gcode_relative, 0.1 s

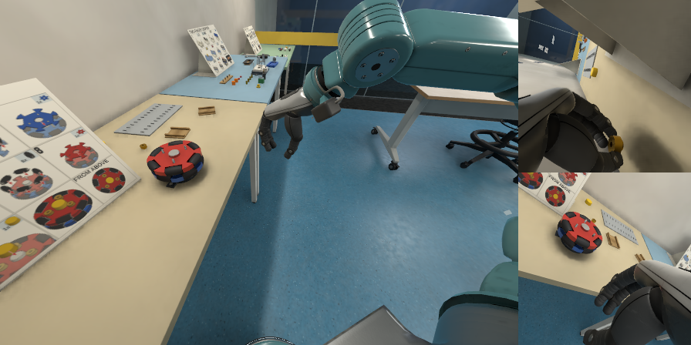R 473 -191 153, 0 0 -100, 91 42 0, 31, tips 15 24 124, 24 70 125, 6 70 125. L 651 577 40, 48 20 -86, -62 77 -16, 15, tips 15 -31 124, 23 -62 125, 6 -60 124. Base. Head -23 44. Camera 203 -31 382, 66 -27 -70, -38 -92 0

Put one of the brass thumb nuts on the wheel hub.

T1 G91 G1 X0.0 Y0.0 Z0.0 A0.0 B0.0 C0.0 S30.8
T2 G91 G1 X0.0 Y0.0 Z0.0 A0.0 B0.0 C0.0 S11.3
